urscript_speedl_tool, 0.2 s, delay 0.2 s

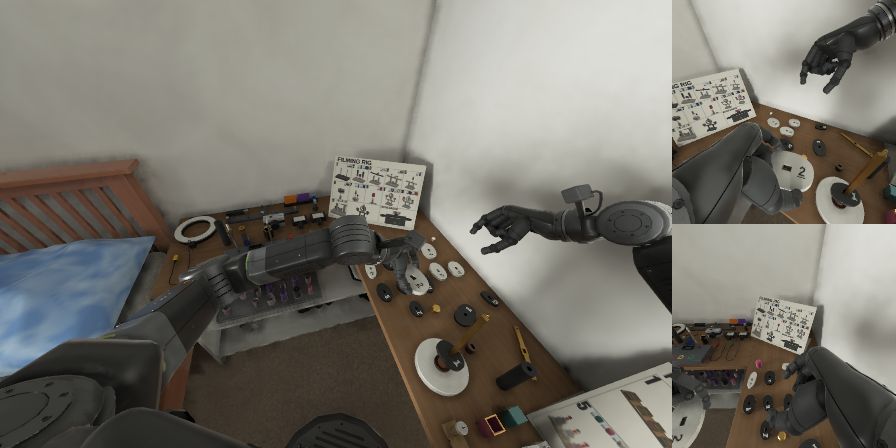R 340 377 370, -58 82 4, 6 0 100, 31, tips 15 15 124, 15 78 126, 6 44 74, -10 40 66, -21 39 59. L 177 438 309, 47 85 -25, -47 0 -88, 39, tips 15 -10 124, 14 -82 125, 6 -45 63, -10 -42 56, -22 -42 50. Base. Head 15 42. Camera 1495, 0 66 75, 100 0 0

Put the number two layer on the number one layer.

speedl(in_tool([0.000, 0.000, 0.000, 0.00, 0.00, 0.00]), a=5) # right
rq_move(173) # right
set_thumb([0.000, 0.000, 0.000]) # right
set_index([0.000, 0.000, 0.000]) # right
set_middle([0.000, 0.000, 0.000]) # right
set_ring([0.000, 0.000, 0.000]) # right
set_little([0.000, 0.000, 0.000]) # right
speedl(in_tool([0.170, 0.012, 0.040, 0.05, -0.02, -0.02]), a=5) # left
rq_move(192) # left
set_thumb([0.000, 0.000, 0.000]) # left
set_index([0.000, 0.000, 0.000]) # left
set_middle([0.000, 0.000, 0.000]) # left
set_ring([0.000, 0.000, 0.000]) # left
set_little([0.000, 0.000, 0.000]) # left
set_base([0.000, 0.000, 0.00])
set_head([0.00, 0.00])
